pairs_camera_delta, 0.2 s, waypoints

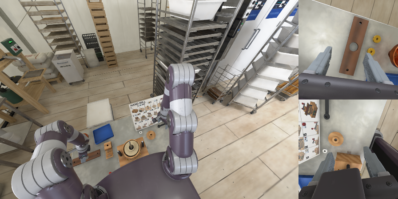R 107 191 774, 0 68 73, 68 53 -50, 68. L -505 428 759, -35 75 57, -46 -66 59, 72. Base. Camera 977, 0 -68 -73

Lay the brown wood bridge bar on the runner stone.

R: position x=+0 y=+0 z=+1 rotation rx=-0.1 ry=+0.0 rz=+0.0 | L: position x=-27 y=+24 z=+43 rotation rx=-3.6 ry=-1.8 rz=+7.8 | base forward=+0 left=+0 turn_left=+0.0
